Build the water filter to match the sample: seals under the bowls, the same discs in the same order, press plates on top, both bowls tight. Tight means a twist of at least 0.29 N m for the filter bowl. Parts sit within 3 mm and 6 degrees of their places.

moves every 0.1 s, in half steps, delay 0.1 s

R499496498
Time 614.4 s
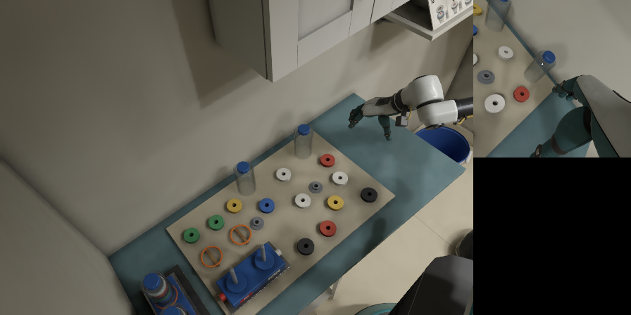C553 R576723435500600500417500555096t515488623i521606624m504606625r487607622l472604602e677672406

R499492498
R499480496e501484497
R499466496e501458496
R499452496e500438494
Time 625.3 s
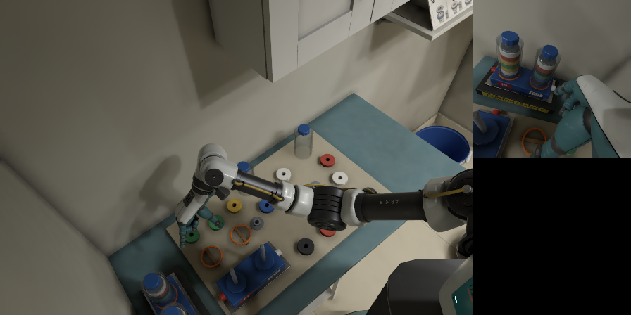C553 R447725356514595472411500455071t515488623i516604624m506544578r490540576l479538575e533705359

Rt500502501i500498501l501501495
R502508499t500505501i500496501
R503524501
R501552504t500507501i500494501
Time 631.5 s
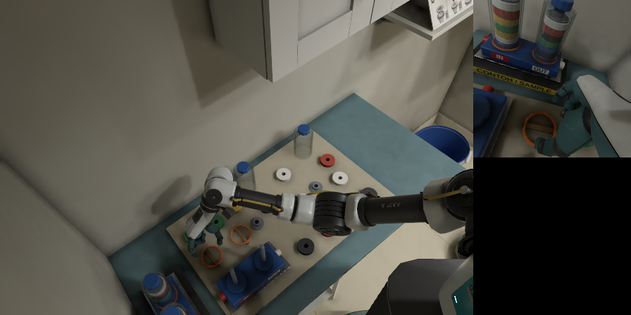C553 R447753358514595472411500455042t515509624i515587626m506544575r490540566l478539560e536709357

Rt500507500i500492500m500500497r500500498l501501498
Rt500501500i500499500m500499500r501500500l501500500
R502508499m500500501
R504528499t500492500i500508500r500500501l500500501
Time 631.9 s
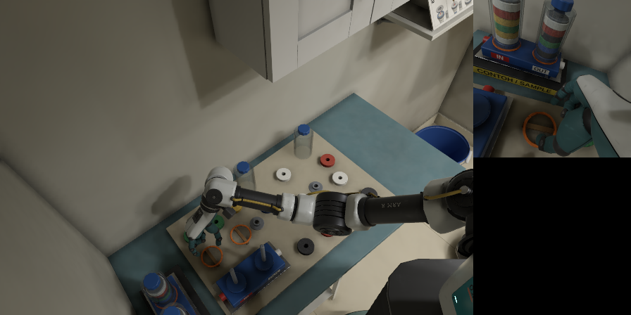C553 R447754358514595472411500455035t515513624i515582626m506543573r490540565l479539559e536709357

R504546499t500487500i500512500
R504552499t500486500i500512500
R501546497
R501534497
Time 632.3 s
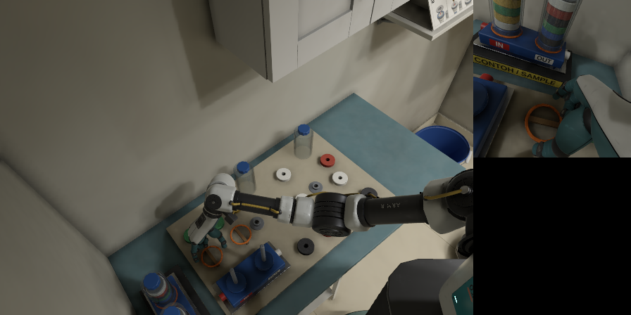C553 R447764359514595472411500455056t515499624i515596626m506544574r490540566l479539559e535709356

R502522499
hold
hold
hold
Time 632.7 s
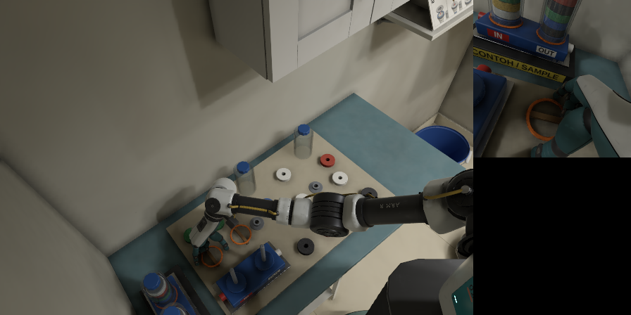C553 R447768359514595472411500455059t515496624i515597626m506544574r490540566l479539559e534708356

R503496497
Rt500505500i500496500
Rt500512500i500489500
Rt500512500i500489500
Rt500501500i500501500
Rt500505500i500496500m500500498r500500499l500500499
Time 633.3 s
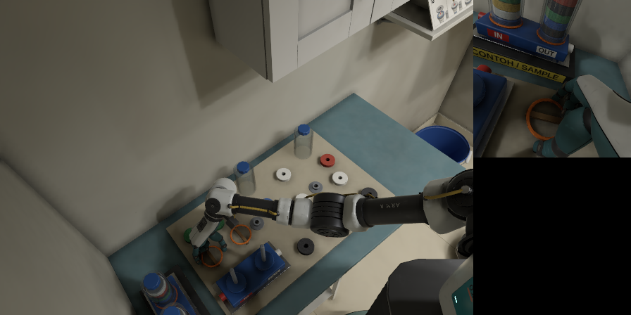C553 R447768359514595472411500455045t515506624i515588626m506544574r490540566l479539559e534708356

Rt500509500i501492500m500500497r500500497l500500497
Rm500500497l501500497
Rt500509500i500492500m500500497r500500497
Rt500509500i500492500m500500497r500500497l501501498
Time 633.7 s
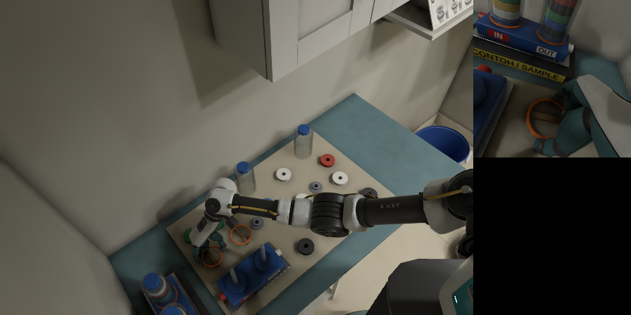C553 R447768359514595472411500455043t515507624i515586626m506544572r490540564l479539557e534708356

Rm500500497l500500498
Rm500500497r500500497l500500498
Rm500500497r500500497l500500498
hold
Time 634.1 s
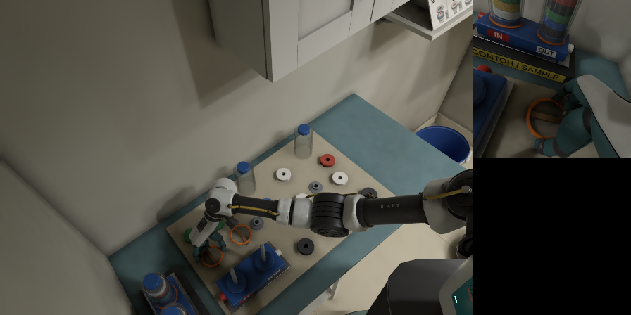C553 R447768359514595472411500455043t515507625i515586626m506544568r490540561l479540555e534708356

Rm500500497r500501497l500501498
R503494497
R503488497
R502468499m500501498r500501499l500501499
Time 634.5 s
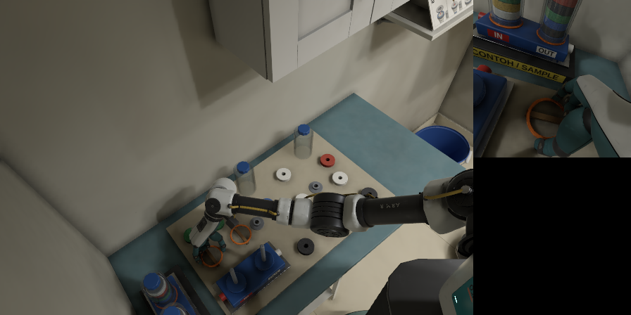C553 R447768358514595472411500455043t515508625i515586626m506544565r490541557l479541552e534708356

R502438499
R503410497500502500500
R505392496500504500500t501509500r499501499
R510386491
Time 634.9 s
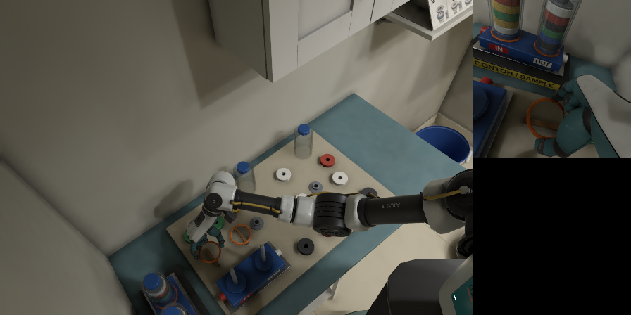C553 R447757359513595472410500456043t515508625i515586626m506545563r490542556l478541551e536710357

R515388480500504500500
R527400466
R543416446499504498500
R557438429499504498500
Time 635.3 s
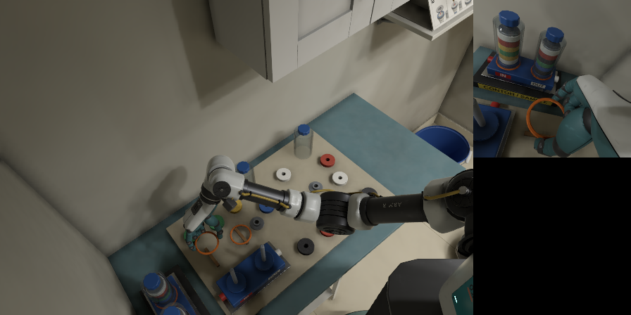C553 R450735355512595472409499458043t515508625i515586626m506545563r490542556l478542551e539712358

R566462417499504498500
R564490420
R552528434499502498500
R536564455
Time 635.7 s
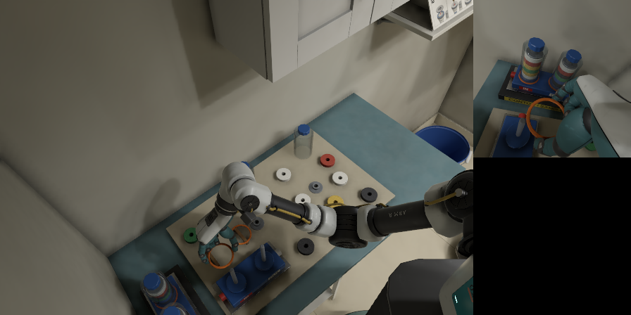C553 R463726340511595472408500461043t515508625i515586626m506545563r490542556l478542551e546721351

R518592477
R504602492
R501598497
R502574499
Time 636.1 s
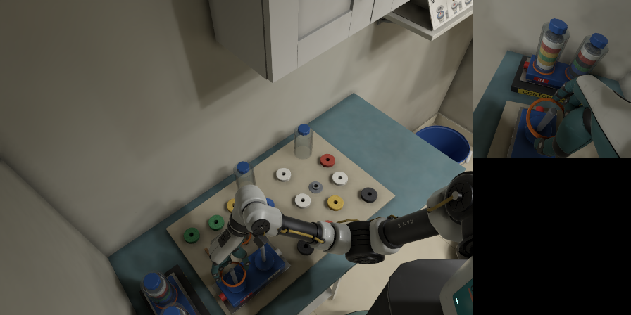C553 R467744335512595472408500462043t515508625i515586626m506545563r490542556l478542551e555728345

R503536497
R501506497
hold
hold
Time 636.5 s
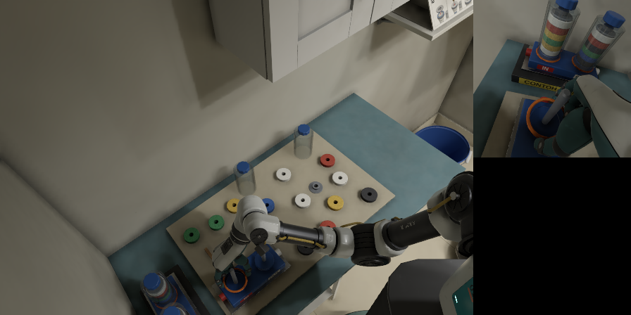C553 R467754335512595472408500462043t515508625i515586626m506545563r490542556l478542551e558729344

R499506503489500497500
R498516507479500492500
R497520509479500492500
R498514507483500493500
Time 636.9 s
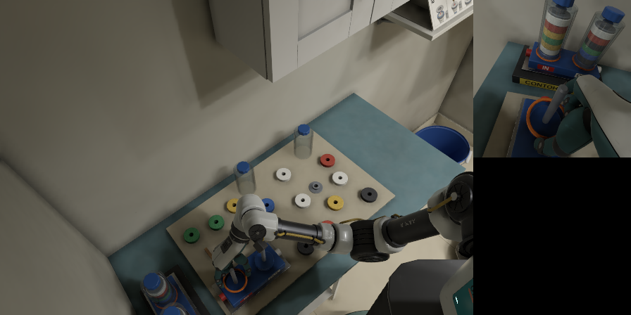C553 R467756335515592465408500462043t515508625i515586626m506545563r490542556l478542551e558729348

R502508499488502496500
R504504494496502499500
R507500489505500503500
R506498487510500505500
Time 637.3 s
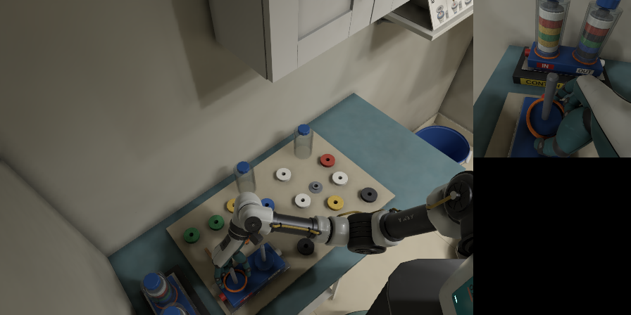C553 R467759336518588457407500462043t515508625i515586626m506545563r490542556l478542551e557728351

R505498490515500506500
R503500491519500506500
R502500493517500507500
R503500495512500504500
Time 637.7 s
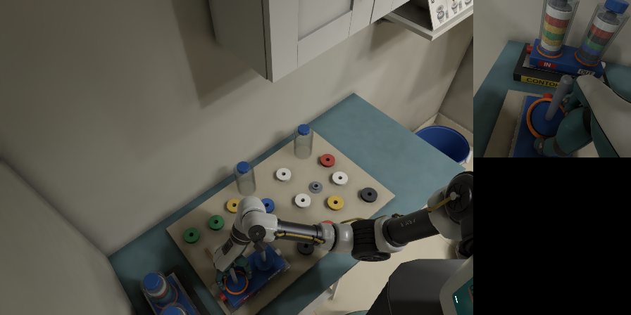C553 R467759334514593466407500462043t515508625i515586626m506545563r490542556l478542551e559729346

R501500497507500502500
R500500500
hold
hold
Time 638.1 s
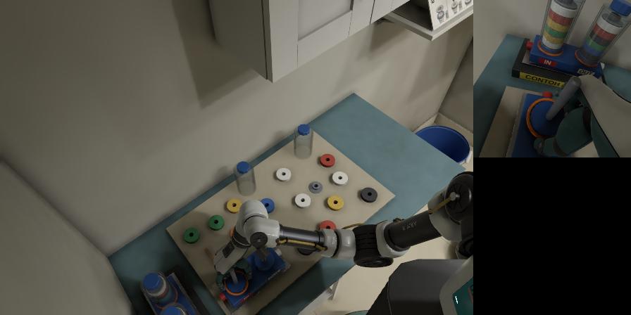C553 R467760334512595471407500462043t515508625i515586626m506545563r490542556l478542551e559730343

hold
Rt500504500i500496500
Rt499500500i499500500
Rt500498500i500502500
R501492497501498502500t500496500i500504500
R501462497t500489500i501511500m500499503r500499502l500499501
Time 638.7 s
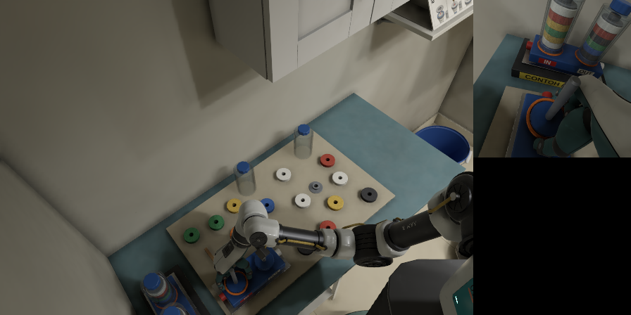C553 R467760335512595471407500462045t516506625i514588625m506545563r490542556l478542551e559730344

R501426497m500499507r501497503l500499504
R501400497t499493500m500498507r500499506l500499503
R501398502500502500500i500501500m500499507r500499504l501499505
R483428526500508500500m500500505l501499504
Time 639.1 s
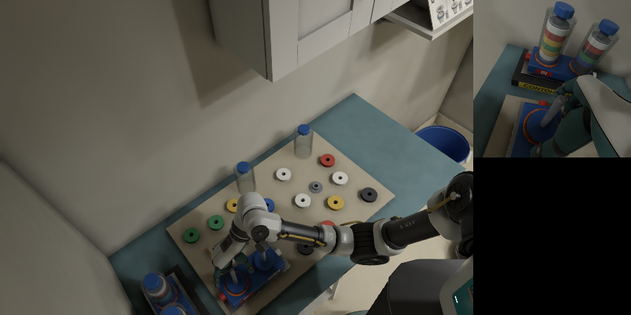C553 R467747334511595471408499462060t515496625i515599625m506544569r490540559l478540554e557729345

R469470552499516498500r500500502l501499504
R470514575499522498500r500500502
R484542585500526500500m500500501r500500502
R498556591501528502500r500500502l500500501
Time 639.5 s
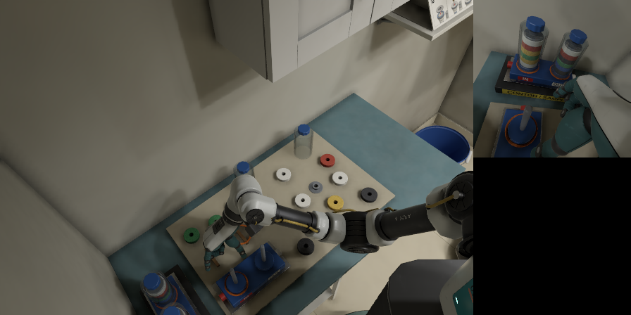C553 R462740344509595470404500471061t515495625i515598626m506543574r490540563l479539559e552724352

R510560589501528502500r500500502
R522558585503528501500r500500502
R531556582502528499500
R541548568500524500500
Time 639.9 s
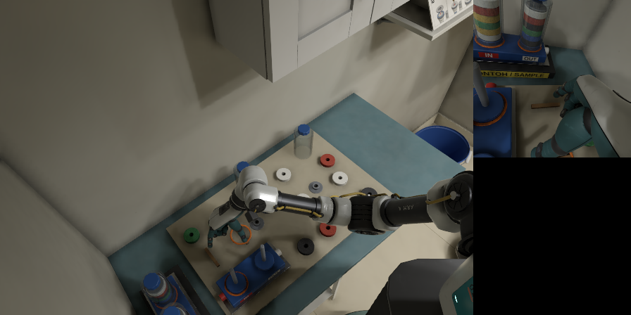C553 R463753364503595469400500491061t515495625i515598626m506543574r490540565l478539560e561725364

R547538552501518502500
R533520529
R513504508500504500500
hold
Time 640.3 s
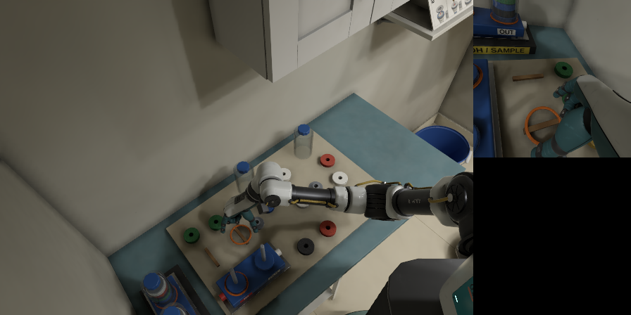C553 R470761376498595469400500504061t515495625i515598626m506543574r490540566l479539560e573725372

hold
hold
hold
hold
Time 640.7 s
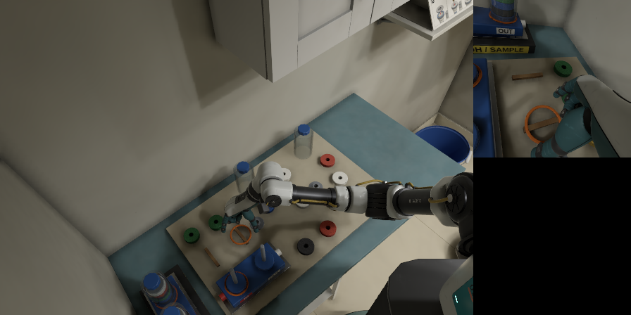C553 R470761376499595469400500505061t515495625i515598626m506543574r490540566l479539560e573725372

hold
R499498498
hold
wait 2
R502514499
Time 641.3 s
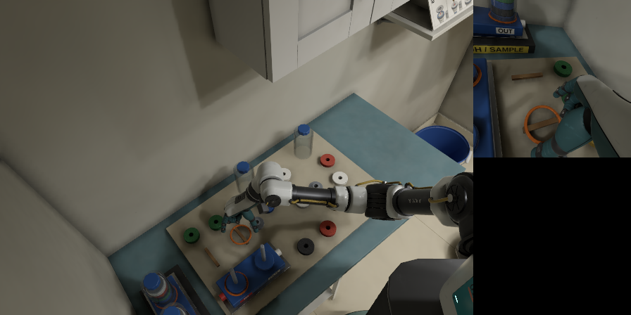C553 R470761376499595469400500505061t515495625i515598626m506543574r490540566l479539560e573725372

R502530499
R501532497
R501522497
R501510497
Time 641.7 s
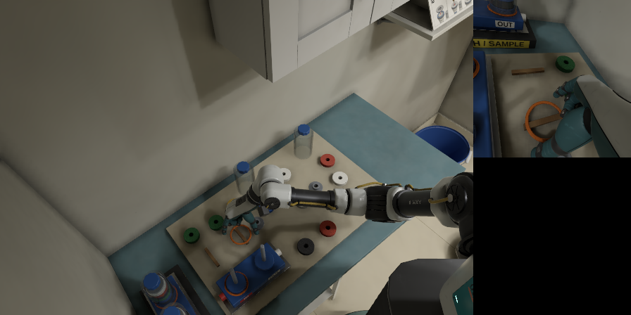C553 R470767376499595469400500505061t515495625i515598626m506543574r490540566l479539560e573726370

hold
hold
hold
Rt500510500i500489500
hold
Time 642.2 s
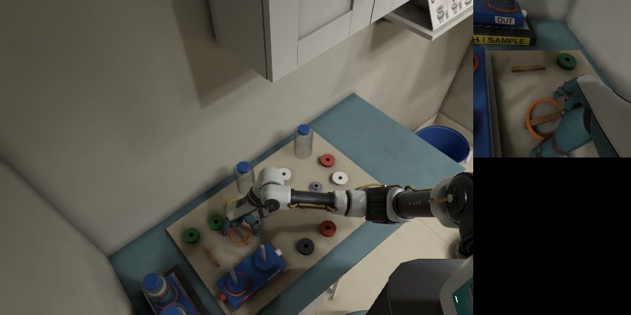C553 R470768376499595469400500505060t515496625i515598626m506543574r490540566l479539560e573726370

Rt500509499i500490499
Rt500508499i500497499
Rt500503500i500496500
hold
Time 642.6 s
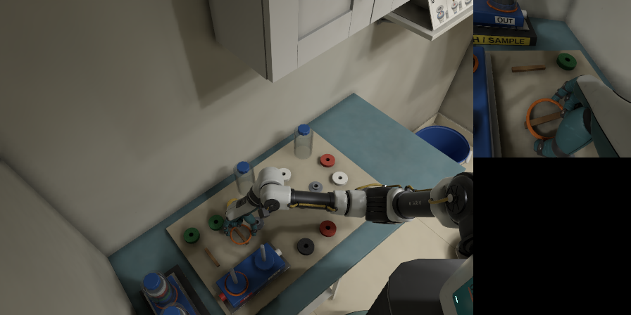C553 R470768376499595469400500505044t515506624i515588625m506543574r490540566l479539560e573726370

Rt500505500i500490500m500500497r500500497l500500498
Rt500507500l501500497
Rt500510500i501491500m500500497r500500497
Rt500511500i501491500m500500497r500500497l501501497
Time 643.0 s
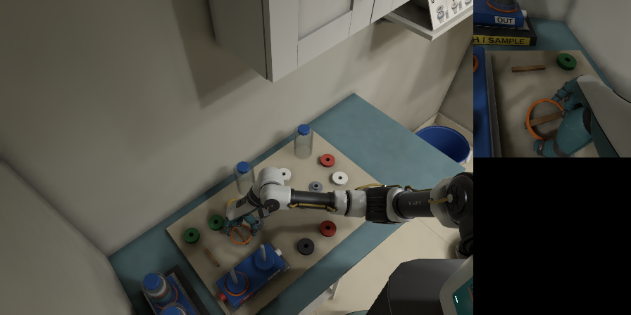C553 R470768376499595469400500505044t515505624i515584625m506543572r490540563l479539557e573726370

Rm500500497r500500497
Rm500500497r500500497l500500498
Rt500510500m500500497r500500497l500500498
R501496497
